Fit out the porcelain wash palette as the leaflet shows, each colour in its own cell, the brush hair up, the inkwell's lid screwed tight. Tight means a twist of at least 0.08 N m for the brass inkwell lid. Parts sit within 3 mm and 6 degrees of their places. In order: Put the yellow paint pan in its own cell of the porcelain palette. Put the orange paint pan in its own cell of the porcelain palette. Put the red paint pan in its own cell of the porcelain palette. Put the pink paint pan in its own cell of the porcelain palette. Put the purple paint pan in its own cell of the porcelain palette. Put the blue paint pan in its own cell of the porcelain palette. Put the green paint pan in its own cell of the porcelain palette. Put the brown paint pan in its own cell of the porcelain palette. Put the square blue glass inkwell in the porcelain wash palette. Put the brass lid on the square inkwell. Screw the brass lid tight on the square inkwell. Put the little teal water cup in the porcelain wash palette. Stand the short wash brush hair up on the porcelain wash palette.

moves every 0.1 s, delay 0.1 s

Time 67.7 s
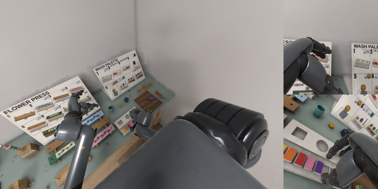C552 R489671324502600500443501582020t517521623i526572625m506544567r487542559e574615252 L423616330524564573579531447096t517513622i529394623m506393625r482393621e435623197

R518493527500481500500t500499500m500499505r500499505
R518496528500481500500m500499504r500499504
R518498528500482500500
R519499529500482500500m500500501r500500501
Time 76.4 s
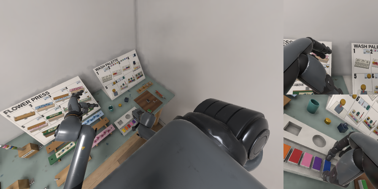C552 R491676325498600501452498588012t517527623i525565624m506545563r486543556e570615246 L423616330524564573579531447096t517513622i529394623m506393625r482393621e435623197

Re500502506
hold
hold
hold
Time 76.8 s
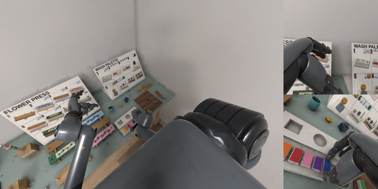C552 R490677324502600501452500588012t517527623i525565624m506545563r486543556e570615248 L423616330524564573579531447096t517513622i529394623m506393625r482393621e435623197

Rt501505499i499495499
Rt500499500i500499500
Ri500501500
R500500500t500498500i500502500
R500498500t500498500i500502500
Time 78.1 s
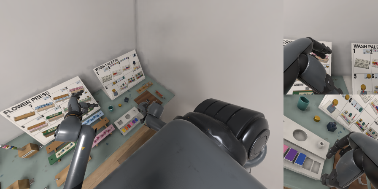C552 R504668334501600501444500583022t517520623i526573625m506544573r487540565e582610254 L423616330524564573579531447096t517513622i529394623m506393625r482393621e434623197

R534510526500492501500
R527513520500494500500m500500501
R520513514500496500500
R510508507
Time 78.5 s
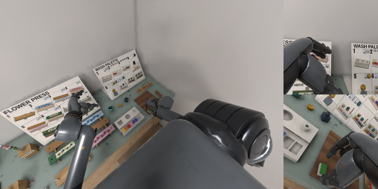C552 R517672344500600500435500576022t517519623i526573625m506544575r487540566e593602264 L423616330524564573579531447096t517513622i529394623m506393625r482393621e434623197

R503502502
R500499500500500500500
hold
hold
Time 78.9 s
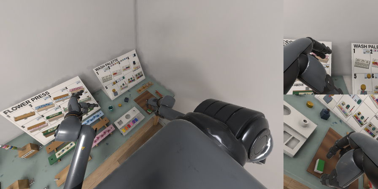C552 R519673345500600500435500576022t517519623i526573625m506544575r487540566e595600266 L423616330524564573579531447096t517513622i529394623m506393625r482393621e434623197

R496504500
R492508499
R493509499
R497509499
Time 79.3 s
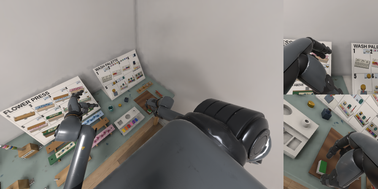C552 R517676345500600500435500576022t517519623i526573625m506544575r487540566e593602266 L423616330524564573579531447096t517513622i529394623m506393625r482393621e434623197

R500509500
R501509500
R500505500
hold
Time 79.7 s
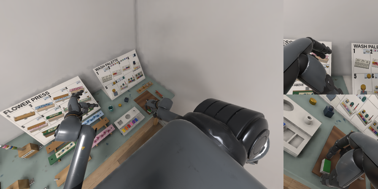C552 R517679345500600500435500576022t517519623i526573625m506544575r487540566e591604266 L423616330524564573579531447096t517513622i529394623m506393625r482393621e434623197

hold
Rt500503500i500498500
Rt500505500i500495500
hold
Rt500504500i500495500
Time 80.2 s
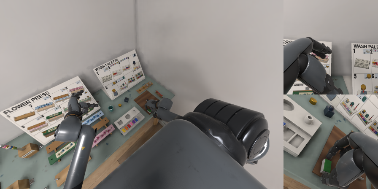C552 R517679345500600500434500576019t517522623i526571625m506544575r487540566e591604266 L423616330524564573579531447096t517513622i529394623m506393625r482393621e434623197

Rt500504500i500495500
Ri500495500
Rt500502499i500497499
Rt501506499i500494498m500500497r500500498
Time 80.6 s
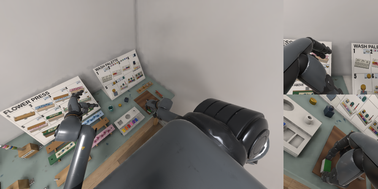C552 R517679345500600500435500576014t516525624i525567625m506544575r487540566e591604266 L423616330524564573579531447096t517513622i529394623m506393625r482393621e434623197

Rt501510498i499491497r500500497
Rm500500497
R499498500t501511498i499490498m500500497r500500497
R498488498t502510498m500500497r500500497
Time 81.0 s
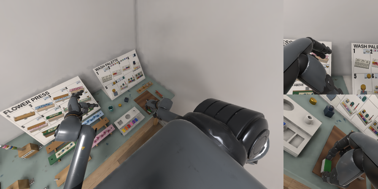C552 R517679345500600500435500576013t516526623i525566625m506544572r487540564e591604266 L423616330524564573579531447096t517513622i529394623m506393625r482393621e434623197

R495477495499502501500m500500497
R485473488498505503500i499490497m500500497r500500497
R474475480498508505500e490508481
R467485475498509506500m500500497r500501497
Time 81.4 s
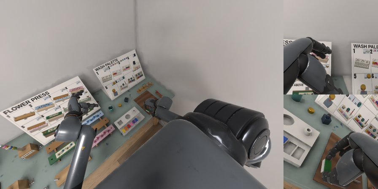C552 R512670341497600499439499579013t516526623i525566625m506544568r487540560e591604263 L423616330524564573579531447096t517513622i529394623m506393625r482393621e434623197

R466497474498509506500
R470506477498508505500m500500497r500501498
R477512482498506505500
R486513489499504503500
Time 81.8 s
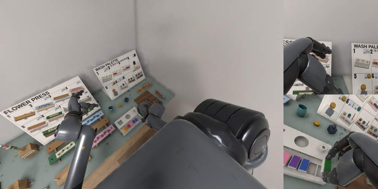C552 R498669331488599497449497586013t516526623i525566625m506544565r487542558e582610252 L423616330524564573579531447096t517513622i529394623m506393625r482393621e435623197

R493512494t503510498m500501499r500501499
R497507497
hold
hold
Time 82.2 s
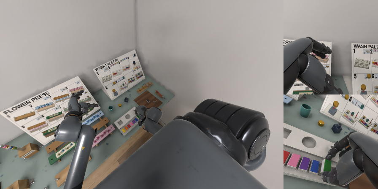C552 R495673328487599497452496587013t517526623i525566625m506545564r486542557e577612248 L423616330524564573579531447096t517513622i529394623m506393625r482393621e434623197

R500501500
hold
hold
R500503500
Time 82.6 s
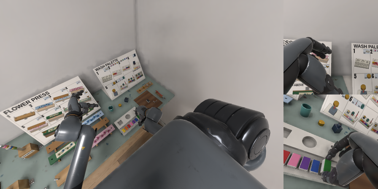C552 R495674328487599497452496587013t517525623i525566625m506545564r486543556e576612248 L423616330524564573579531447096t517513622i529394623m506393625r482393621e434623197

R500506501499501500500
R500506501
R500504501
R500504500
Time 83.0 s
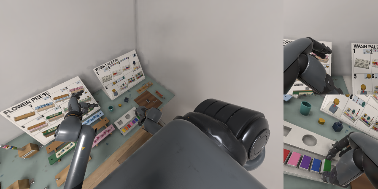C552 R495676329487599496452497588013t517525623i525566625m506545564r486543556e576613248 L423616330524564573579531447096t517513622i529394623m506393625r482393621e434623197

R500503500
R501502500
hold
R502500500
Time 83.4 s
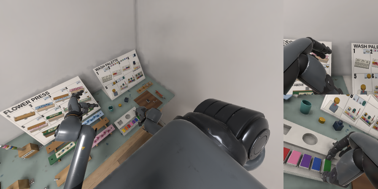C552 R495677329487599496452497588013t517525623i525566625m506545564r486543556e575613248 L423616330524564573579531447096t517513622i529394623m506393625r482393621e434623197

R501500500501500498500
R500501499501500495500
R498502499502500493500
R498502499502500492500
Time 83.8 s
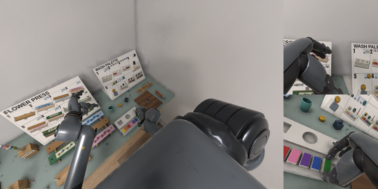C552 R495677329491600497452498588013t517526623i525567625m506545564r486543556e575613248 L423616330524564573579531447096t517513622i529394623m506393625r482393621e434623197

R498501500502500492500
R499501500501500495500
hold
hold
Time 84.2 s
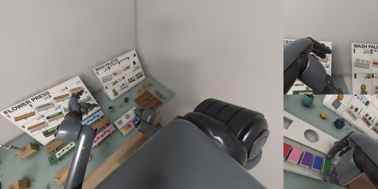C552 R495677329500600499452501588013t517526623i525566625m506545564r486543556e571615248 L423616330524564573579531447096t517513622i529394623m506393625r482393621e435623197

Rt501505499i500495499
Rt500501500i500500501
Rt500499500i500501500
R500500500t500498500i500502500
R500498500t500498500i500502500
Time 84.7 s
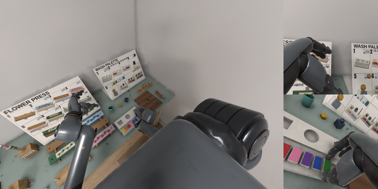C552 R495677329500600499452501588015t517524624i525568625m506545564r486543556e571615248 L423616330524564573579531447096t517513622i529394623m506393625r482393621e434623197

R500495500t500497500i500503500
R502489502500501500500t500496500i500504500m500499504r500499504
R504485504500504500500m500500506r500498506
R507484508500510500500m500500506r500498508
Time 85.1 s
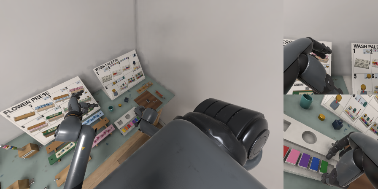C552 R496674329500600499453501588020t517521624i526571625m506545565r487542558e572615248 L423616330524564573579531447096t517513622i529394623m506393625r482393621e434623197

R511487512500515500500m500500506e494502498
R515490516500518500500m500499505r500500504e499503506
R517492519500519500500m500499504e501503510
R516494518500519500500r500500502e498503510
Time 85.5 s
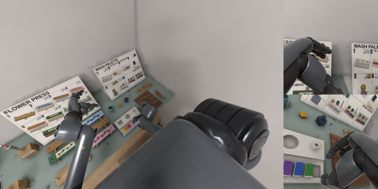C552 R501668335500600499475501597022t517520624i526573625m506544573r487540565e570615248 L423616330524564573579531447096t517513622i529394623m506393625r482393621e435623197

R515497516500518499500m500500501e493504506
R514499515500518499500m500500501e493505507
R514499515500518500500e495505511
R515499517500518500500e493505510
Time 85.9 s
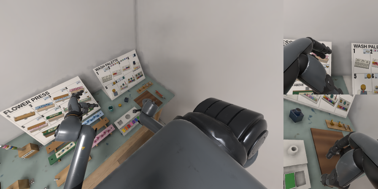C552 R508667342500600499502501600022t517520624i526573625m506544575r487540567e568617251 L423616330524564573579531447096t517513622i529394623m506393625r482393621e435623197

R516500518500519500500e493505512
R516500518500519499500e495505515
R517500518500518499500e493505515
R516499518500518500500e493505516
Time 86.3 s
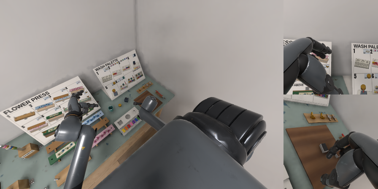C552 R514667349500600499530501596022t517520624i526573625m506544575r487540567e566619257 L423616330524564573579531447096t517513622i529394623m506393625r482393621e434623197

R515500517500518500500e495504518
R516502517500518499500e492504516
R515503516500519500500e486505513
R515504516500519500500e484505513
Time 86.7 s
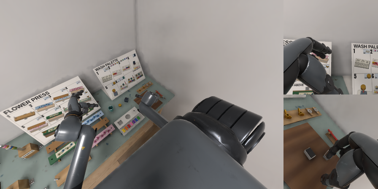C552 R521668357500600499555501584022t517520624i526573625m506544575r487540567e563621264 L423616330524564573579531447096t517513622i529394623m506393625r482393621e434623197

R514506516500518499500e490503517
R514508516500518499500e495502521
R514510515500517500500e493502518
R512509512500514500500
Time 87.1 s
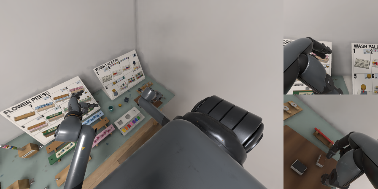C552 R528671364500600500575500566022t517520624i526573625m506544575r487540567e558623271 L423616330524564573579531447096t517513622i529394623m506393625r482393621e435623197

R508507509500510500500
R503503504500505500500
hold
R500500499
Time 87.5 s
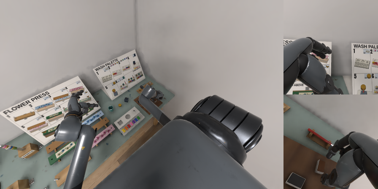C552 R531673367499600499583501556022t517520624i526573625m506544575r487540567e555623275 L423616330524564573579531447096t517513622i529394623m506393625r482393621e435623197

hold
hold
hold
R500503504
R500507507
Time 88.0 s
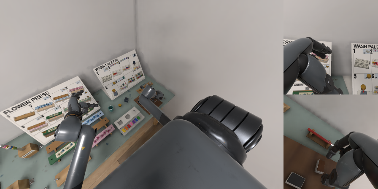C552 R531673366500600499583501556022t517520624i526573625m506544575r487540567e555623275 L423616330524564573579531447096t517513622i529394623m506393625r482393621e434623197

R500509506
R500509503501499500500
R500509500
R500508499
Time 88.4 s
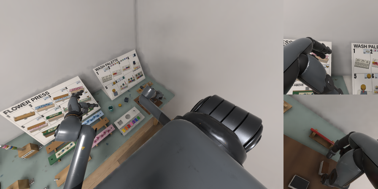C552 R531677369500600500583500556022t517520624i526573625m506544575r487540567e554623276 L423616330524564573579531447096t517513622i529394623m506393625r482393621e434623197

R500505500
hold
hold
hold
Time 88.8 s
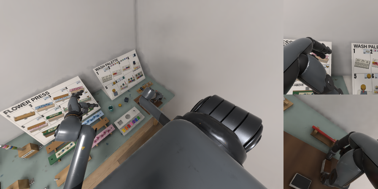C552 R531679369500600500582500557022t517520624i526573625m506544575r487540567e554623276 L423616330524564573579531447096t517513622i529394623m506393625r482393621e434623197

Rt500503500i499496500
Rt500505500i499494500
Rt500505500i499494500
Rt500505500i499493500
Rt500501500i499496500
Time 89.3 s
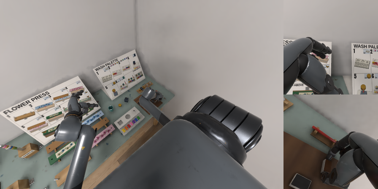C552 R531679369500600500583500557016t517523624i525568625m506544575r487540567e554623276 L423616330524564573579531447096t517513622i529394623m506393625r482393621e434623197

Rt501503499i500495498r500500499
Rt501508498i499492497m500500497r500500497
Rt501512497i499490496
Rm500500497r500500497
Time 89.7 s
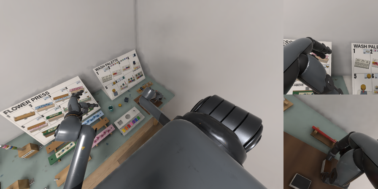C552 R531679369500600500583500557014t516523623i525565625m506544574r487540566e554623276 L423616330524564573579531447096t517513622i529394623m506393625r482393621e434623197

Rt502511498m500500497r500500497
Rt502508499i499493498r500500498
Rt501502500i500497500m500499500r500500501
Rt500499500i500501500m500500502
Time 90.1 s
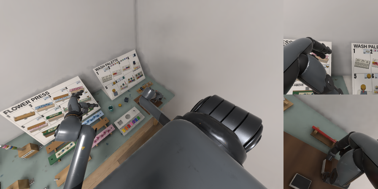C552 R531679369500600500583500557013t516525623i525565624m506544570r487540562e554623276 L423616330524564573579531447096t517513622i529394623m506393625r482393621e434623197

Rt500499500i500501500
Rt500498500i500502500
R499498499500499499500t500498500i500502500
R499496499500498499500t500496500i500504500
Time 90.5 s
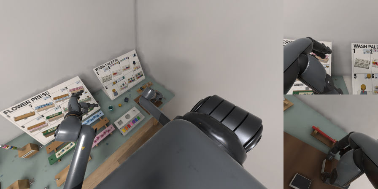C552 R531679369500600500583500557016t515523623i525567625m506544572r487540564e554623276 L423616330524564573579531447096t517513622i529394623m506393625r482393621e434623197

Ri500504500m500500501r500500501
Rt501498500i500504500m500500502r500500502
hold
Rr500500502
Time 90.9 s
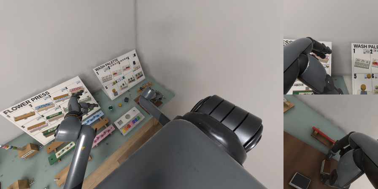C552 R530678369501600500581499558021t516519623i526571625m506544573r487540565e554623276 L423616330524564573579531447096t517513622i529394623m506393625r482393621e434623197

Rt501504500i500497500m500500501
Rt501506500i500495500
hold
Rt500504500i499495500
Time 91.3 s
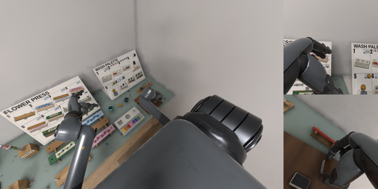C552 R530678368501600500581499558016t517523623i526569625m506544575r487540567e554623276 L423616330524564573579531447096t517513622i529394623m506393625r482393621e434623197

Rt500503500i500495500
Rt500503500i500495500
Rt500502499i500497499
Rt501506499i500494498m500500498r500500498
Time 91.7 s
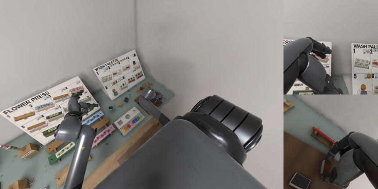C552 R530678369501600500581499558013t517525624i525566625m506544575r487540567e554623276 L423616330524564573579531447096t517513622i529394623m506393625r482393621e434623197

R500500500t501510498i499491497m500500497r500500497
Rt501510498
Rt501511498i499490498m500500497r500500497
R500498500i499490497m500500497r500500497
R499489498500498501500m500500497
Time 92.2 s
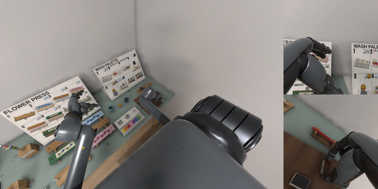C552 R530678369501600500581499558011t516527623i525565625m506544572r487540564e554623276 L423616330524564573579531447096t517513622i529394623m506393625r482393621e434623197

R497481495500495501500t502505499i500494498m500500497r500500497
R493480491500489501500t500502500i500499500m500500497r500501498
R489484488501484501500t500501500i500499501m500500497r500501498e519496488
R487488484501482502500t499499501i500502502m500500507r500500507
